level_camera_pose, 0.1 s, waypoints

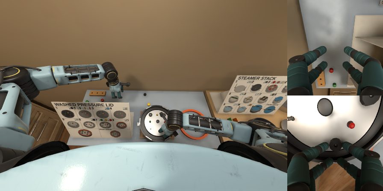R 147 639 101, 4 100 -7, 87 0 50, 25, tips 18 -20 130, 19 22 131, -19 12 128, -19 -12 128. L -171 573 339, 0 100 0, -3 0 -100, 34, tips 18 25 131, 19 -25 131, -19 -25 131, -19 25 131. Base. Head 0 60. Camera 730, 0 87 49, 100 0 0
R537660275504600493587500550025t500500500i500500500m500500500r500500500 L457643335500600500497500400034t500500500i500500500m500500500r500500500 B500500500 E500500

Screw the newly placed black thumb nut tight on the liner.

R538660277507600496550500587030t500498500i500502500m500504501r500496501 L458643335500600500497500400035t500501500 B500499500 E501498
